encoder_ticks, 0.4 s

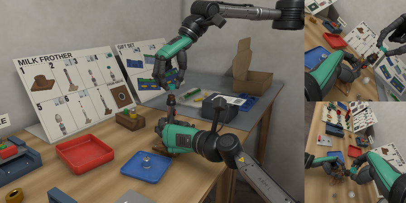R joints 98 31 -87 95 84 -57 11, 533 30 203, 0 0 -100, 57 82 0, 17, tips 16 30 124, 24 62 125, 6 61 125, -10 43 56, -22 41 51. L joints 4 21 -33 112 -44 -29 144, 527 36 87, 63 -76 -17, -77 -64 0, 16, tips 16 -31 124, 25 -62 125, 7 -62 125, -10 -42 56, -22 -41 51. Torso joints 238. Base. Camera 196 570 383, 56 -75 -34, -81 -59 -2
3160,2399,1060,3126,3002,1405,2171,17,16,30,124,24,62,125,6,61,125,-10,43,56,-22,41,51,2094,2289,1675,3318,1544,1723,3690,16,16,-31,124,25,-62,125,7,-62,125,-10,-42,56,-22,-41,51,238,0,0,2048

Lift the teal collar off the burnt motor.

3160,2421,1070,3125,3017,1396,2142,2,17,47,119,22,51,122,6,54,122,-10,44,55,-21,41,52,2094,2288,1675,3318,1544,1723,3691,1,21,-68,106,21,-44,117,5,-45,117,-10,-42,56,-21,-41,51,238,0,0,2048
